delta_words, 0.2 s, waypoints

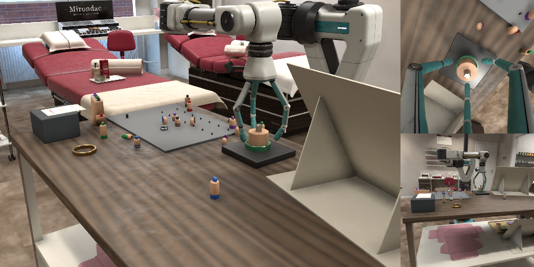R 145 367 1042, 0 100 0, 82 0 57, 82, tips 0 -47 199, 41 24 199, -41 24 199. Base. Camera 1285, -1 33 94, 100 2 0

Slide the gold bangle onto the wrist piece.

R left 2 up 43 close 1i500500500m500500500 B500500500
